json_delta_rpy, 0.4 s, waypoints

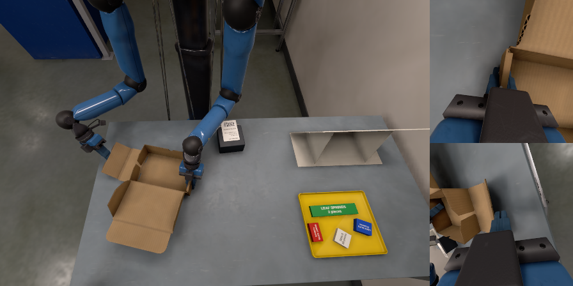R 436 -281 53, 25 47 -85, -2 -87 -49, 2. L 482 115 25, 43 0 -90, -1 -100 0, 13. Base. Camera 698 252 894, -45 -8 -89, -19 98 2

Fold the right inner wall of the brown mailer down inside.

{"right": {"position": {"x": 2.5, "y": 36.0, "z": 33.6}, "rotation": {"roll": 6.6, "pitch": 3.8, "yaw": 3.2}, "grip": 0.28}, "left": {"position": {"x": 0.1, "y": -2.1, "z": -4.2}, "rotation": {"roll": -0.5, "pitch": -0.4, "yaw": -0.2}, "grip": 0.04}, "base": {"forward": -0.1, "left": -0.1, "turn_left": 0.0}}
